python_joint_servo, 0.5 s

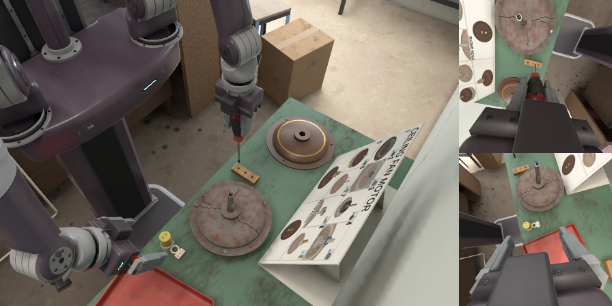R joints 22 15 56 90 52 44 -154, 369 -183 206, 4 57 -82, 100 -7 0, 94. L joints -8 13 27 120 -1 20 -77, 351 147 249, 0 1 -100, -100 -6 0, 33. Torso joints 858. Base. Camera 676 -288 865, -38 47 -80, 78 63 0
right.servo_j([0.387, 0.257, 0.979, 1.576, 0.901, 0.773, -2.688])
right.gripper.move(0.094)
left.servo_j([-0.146, 0.232, 0.467, 2.088, -0.017, 0.352, -1.349])
left.gripper.move(0.033)
torso.move(0.858)
base.move(0.000, 0.000, 0.000)

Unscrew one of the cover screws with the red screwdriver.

left.servo_j([-0.307, 0.209, 0.481, 2.112, 0.011, 0.334, -2.011])
left.gripper.move(0.023)
